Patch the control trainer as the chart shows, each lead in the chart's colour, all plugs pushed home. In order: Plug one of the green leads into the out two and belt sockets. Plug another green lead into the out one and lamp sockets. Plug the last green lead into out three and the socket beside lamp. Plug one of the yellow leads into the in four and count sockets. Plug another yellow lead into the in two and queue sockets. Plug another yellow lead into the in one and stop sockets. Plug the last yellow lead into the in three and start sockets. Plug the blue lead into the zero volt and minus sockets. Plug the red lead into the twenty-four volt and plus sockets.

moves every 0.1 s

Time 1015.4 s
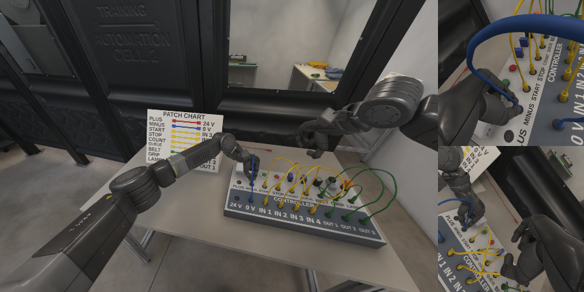C537 R567573340500600500478500597012t517528607i518566607m506544574r490540566l478539560e629545265 L535623356517595473414500448000t515463624i522448626m506455563r490457556l478458551e446580308 E500534

L497511499
L498513499i495514494
L499512498t502491497i494511496
R500499500 L499512498t502497499i494505498m500500501r500500501
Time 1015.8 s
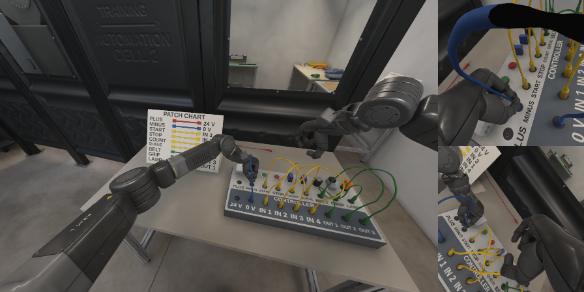C537 R567573340500600500478500597012t517528607i518566607m506544574r490540566l478539560e629545265 L535625356517595473414500448000t513459623i522451625m506455563r490457556l478458551e446580308 E500534

Li496505498m500500503r500501502l501501502
Lt504495499i498507497m500500504r500501503
L497510501
hold
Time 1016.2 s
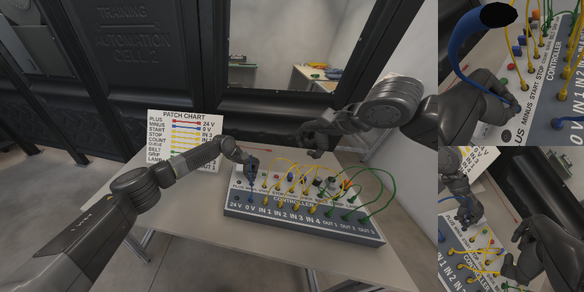C537 R567573340500600500478500597012t517528607i518566607m506544574r490540566l478539560e629545265 L535625356517595473414500449000t509462623i518452625m506456566r490458559l479459553e446580309 E500534

Lt506492499m500501501r500501501l500500501
hold
L497507501t506494500i500504499m500501502r500501501l500500502
L498502500500502500500t506500501i499495501m500500503r500500502l501501502
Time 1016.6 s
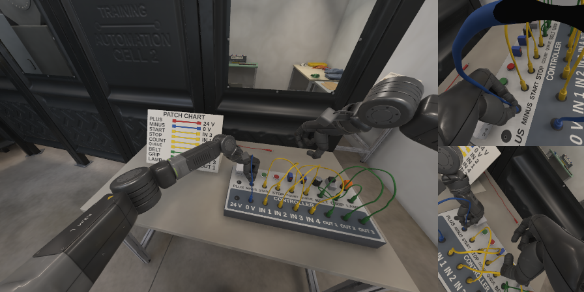C537 R567573340500600500478500597012t517528607i518566607m506544574r490540566l478539560e629545265 L536624355516595473414500449000t509462623i517451625m506457568r490459560l479459555e446580309 E500534

L499500499500504500500t506508501i498484502m500500506r500502503l501502503
L499500499500505500500t506510501i498482501m500500506r500502504l500502503
L497492503500502500500t503510500i498480500m500500504l500501503
L493478508500496500500t501505500i499486498r500500502
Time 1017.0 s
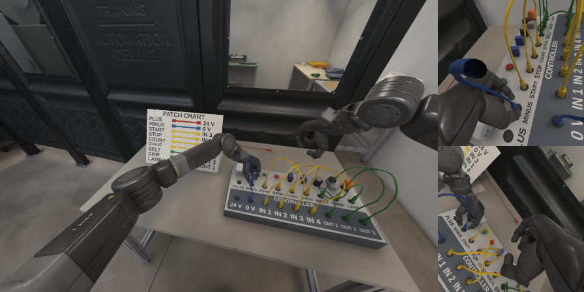C537 R567573340500600500478500597012t517528607i518566607m506544574r490540566l478539560e629545264 L535623355515595472412500453012t515472624i515434626m506457574r490461564l479462558e447580307 E500534

L492460511500494499500i499497499
L491448510i500502500r500499501l500499501
L490442508500498500500e496468506
L485443505r500499501e492467506
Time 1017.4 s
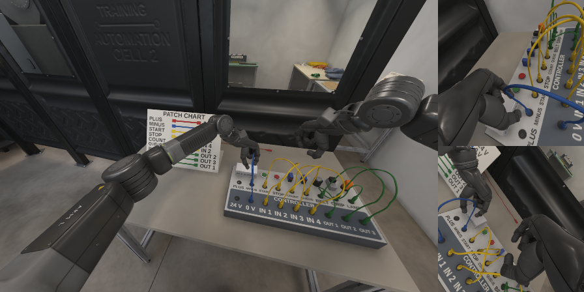C537 R567573339500600500478500597012t517528607i518566607m506544574r490540566l478539560e629545264 L532604359517595473415500448013t516473624i515433625m506457574r490460565l479461559e445571310 E500534

L475448501500497500500e478473503
L462458495499495499500
L450468490499493499500
L444478487499493500500
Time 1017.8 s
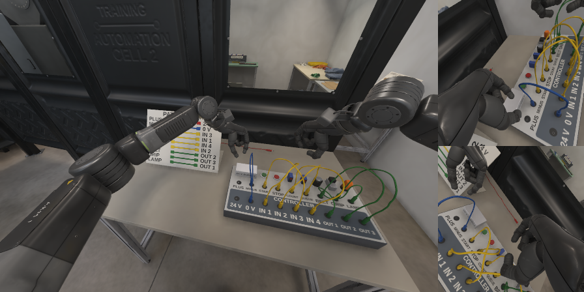C537 R567573340500600500478500597012t517528607i518566607m506544574r490540566l478539560e629545264 L517589358519595474419500442013t516473624i515434625m506457574r491460566l479461560e431563310 E500534

L442483485499492500500
L443486484499492500500e445497483
L443488484499492500500e446496479
L443487484499492500500
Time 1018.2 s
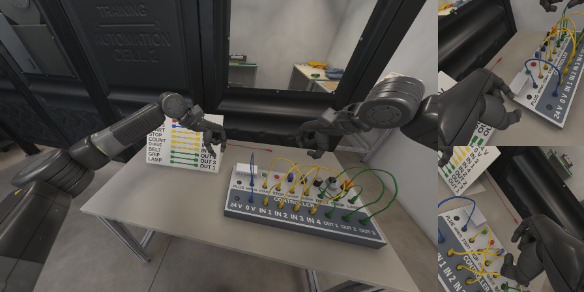C537 R567573340500600500478500597012t517528607i518566607m506544574r490540566l478539560e630545264 L498584353522595476425500434013t516473624i515434625m506457574r491460566l479461560e410562303 E500534

L441487484499492500500
L441487484499492500500
L441488484499492500500
L442487484499492499500
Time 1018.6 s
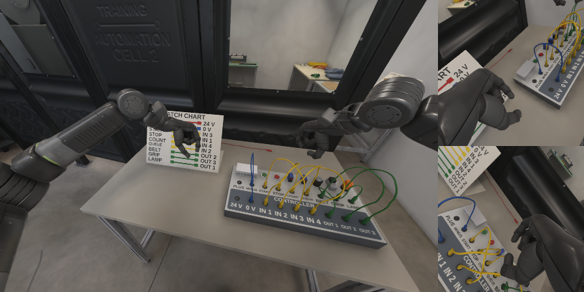C537 R567573340500600500478500597012t517528607i518566607m506544574r490540566l478539560e630545264 L473579346525594478434500425013t516473624i515434625m506457574r491460566l479461560e392562292 E500534

L442487484499492499500e462495464
L443487484499492500500e466493464
L443487485499492500500e469493463
L444487485499492500500e473495463
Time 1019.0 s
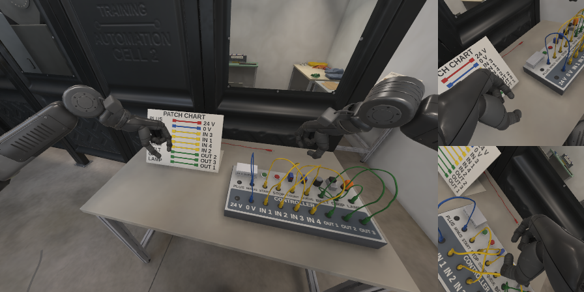C537 R567573340500600500478500597012t517528607i518566607m506544574r490540566l478539560e630545264 L452574340528594480443500418013t516473624i515434625m506457574r491460566l479461560e378560278 E500534

L449488486500493500500e478495466
L458490488500494500500e483495471
L472494492
L487496496
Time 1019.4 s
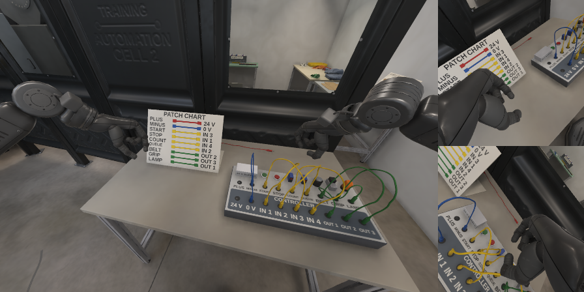C537 R567573340500600500478500597012t517528607i518566607m506544574r490540566l478539560e630545265 L437571337530594482448500414013t516473624i515434625m506457574r491460566l479461560e371559266 E500534

hold
hold
hold
L500499499500499500500
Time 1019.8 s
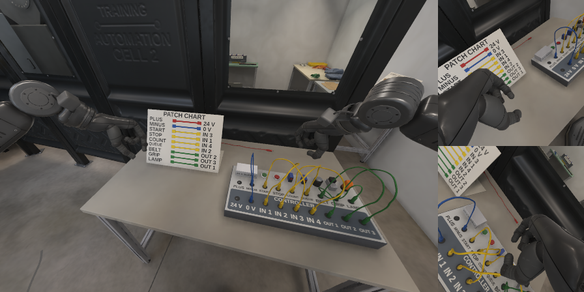C537 R567573340500600500478500597012t517528607i518566607m506544574r490540566l478539560e630545265 L437571336529594482448500414013t516473624i515434625m506457574r491460566l479461560e371559266 E500534

hold
B501497503
B502489513
B505478528
